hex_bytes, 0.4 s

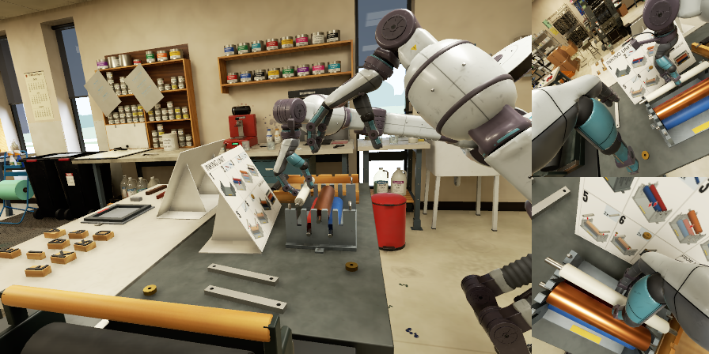R 105 269 988, 57 81 -15, -78 59 22, 21, tips 21 38 152, 30 79 154, 5 80 154. L 184 102 751, 0 100 0, 96 0 -27, 119, tips 21 14 152, 30 -130 154, 6 -130 154. Base. Camera 401, -2 22 98, 100 8 0

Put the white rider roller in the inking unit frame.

8068F493A7EB7EE80CF17800800800800800800800800800800800800800800800000800800800800800800800800800800800800
